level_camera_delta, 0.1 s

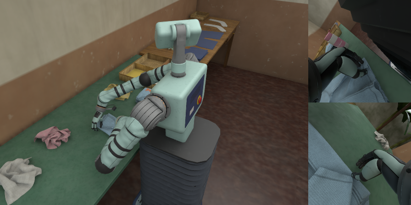R -335 991 1040, 1 100 0, -53 1 -85, 23, tips 13 21 105, 17 57 105, 4 57 106. L -89 997 979, 0 100 0, -53 0 -85, 18, tips 13 -24 104, 18 -55 105, 3 -55 105. Base. Camera 1016, 1 60 80, 100 -2 0

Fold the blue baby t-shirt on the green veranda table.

R493490493500500500499t500500500i500501500 L496491492500500500501t500500500m501500501 B500500500
